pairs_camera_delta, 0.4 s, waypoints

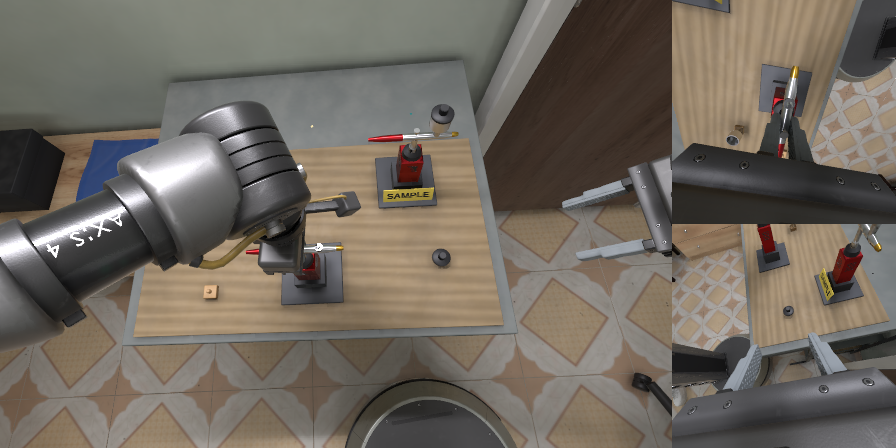R 346 7 493, -61 29 73, -2 -94 35, 66. L -59 41 539, 8 36 93, -4 93 -36, 12. Camera 683, -8 -35 -93

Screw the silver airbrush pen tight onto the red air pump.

R: position x=+0 y=+0 z=+0 | L: position x=+0 y=+0 z=+0 rotation rx=+0.0 ry=+0.2 rz=+0.5 grip=+23
